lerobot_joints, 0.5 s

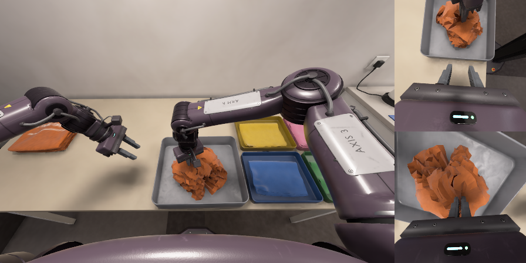R joints 97 4 -113 91 -68 6 150, 427 27 132, 0 0 -100, -46 89 0, 5. L joints 97 77 -102 112 -66 24 39, 425 239 225, 0 -50 -86, -100 0 0, 40. Torso joints 792. Base. Head 0 50. Camera 131 -10 699, 64 1 -77, 0 -100 -1
{"right_j1.pos": 96.8, "right_j2.pos": 3.5, "right_j3.pos": -112.8, "right_j4.pos": 90.7, "right_j5.pos": -68.1, "right_j6.pos": 6.3, "right_j7.pos": 149.9, "right_grip.pos": 4, "left_j1.pos": 97.3, "left_j2.pos": 76.7, "left_j3.pos": -101.9, "left_j4.pos": 111.9, "left_j5.pos": -66.1, "left_j6.pos": 24.2, "left_j7.pos": 39.1, "left_grip.pos": 36, "t1.pos": 791.8, "forward.pos": 0.0, "left.pos": 0.0, "turn_left.pos": 0.0, "pan.pos": 0.0, "tilt.pos": 50.1}

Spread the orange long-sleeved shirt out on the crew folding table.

{"right_j1.pos": 98.4, "right_j2.pos": 4.5, "right_j3.pos": -111.6, "right_j4.pos": 92.2, "right_j5.pos": -69.0, "right_j6.pos": 7.2, "right_j7.pos": 150.1, "right_grip.pos": 4, "left_j1.pos": 99.2, "left_j2.pos": 76.9, "left_j3.pos": -102.1, "left_j4.pos": 112.3, "left_j5.pos": -67.2, "left_j6.pos": 25.0, "left_j7.pos": 39.7, "left_grip.pos": 36, "t1.pos": 781.9, "forward.pos": 0.0, "left.pos": 0.0, "turn_left.pos": 0.0, "pan.pos": 0.0, "tilt.pos": 50.1}
